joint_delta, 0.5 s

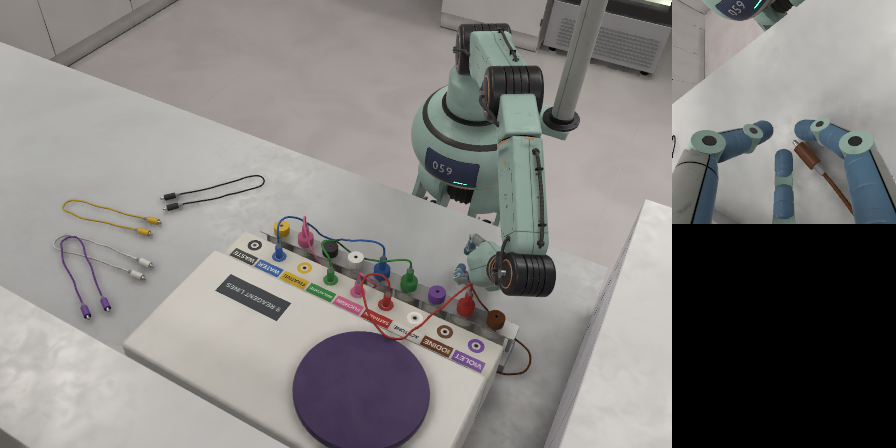R joints -28 61 55 -14 105 -12, 441 186 39, -55 -51 -67, 49 46 -74, 24, tips 0 -20 147, 18 10 147, -18 10 147. Torso joints 298. Base. Camera 1360 392 1027, -62 -35 -70, -50 86 1

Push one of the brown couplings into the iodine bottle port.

R495538423480533473501i500500500m500500500 B500500500
